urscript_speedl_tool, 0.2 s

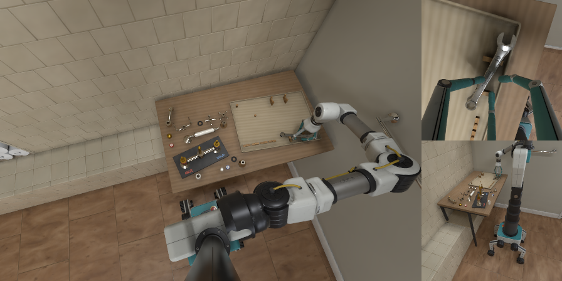R 508 1061 432, 0 100 -1, -9 -1 -100, 35, tips 0 -24 200, 21 11 200, -20 11 199. Base. Camera 1865, -1 93 36, 100 1 0

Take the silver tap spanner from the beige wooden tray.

speedl(in_tool([0.010, -0.018, 0.004, 0.04, 0.04, -0.04]), a=5)
rq_move(204)
set_thumb([0.000, 0.000, 0.000])
set_index([0.000, 0.000, 0.000])
set_middle([0.000, 0.000, 0.000])
set_base([0.000, 0.000, 0.00])
